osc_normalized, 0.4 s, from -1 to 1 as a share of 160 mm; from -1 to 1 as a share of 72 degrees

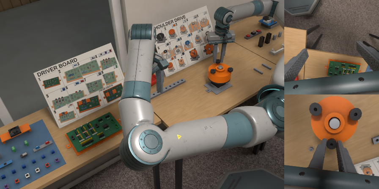R 489 -272 138, 1 -1 -100, 76 65 0, 26. L 447 365 358, 0 0 -100, 0 100 0, 128. Base. Camera -48 922 1046, 51 -55 -66, -77 -63 -8

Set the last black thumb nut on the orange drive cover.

[0.003, -0.002, -0.002, 0.006, 0.000, -0.397, 0.35, 0.000, -0.002, 0.001, 0.000, 0.000, 0.000, -1.00, 0.000, 0.000, 0.000]
